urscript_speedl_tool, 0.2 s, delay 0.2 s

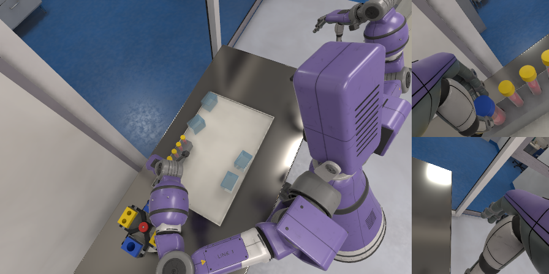R 410 747 748, 0 100 0, -56 0 83, 96, tips 15 -12 123, 21 106 124, 4 106 125, -12 107 122. L -272 911 275, 0 100 0, 84 0 -54, 28, tips 15 -23 124, 24 -66 126, 7 -66 125, -10 -41 63. Base. Camera 1030, -10 91 41, 99 11 0

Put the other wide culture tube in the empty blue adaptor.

speedl(in_tool([0.000, 0.000, 0.000, 0.00, 0.00, 0.00]), a=5) # right
rq_move(0) # right
set_thumb([0.000, 0.000, 0.000]) # right
set_index([0.000, 0.000, 0.000]) # right
set_middle([0.000, 0.000, 0.000]) # right
set_ring([0.000, 0.000, 0.000]) # right
speedl(in_tool([-0.031, 0.007, -0.251, 0.00, 0.00, 0.00]), a=5) # left
rq_move(222) # left
set_thumb([0.003, -0.011, -0.001]) # left
set_index([0.001, 0.005, 0.000]) # left
set_middle([0.000, 0.000, 0.000]) # left
set_ring([0.000, 0.000, -0.012]) # left
set_base([0.000, 0.000, 0.00])
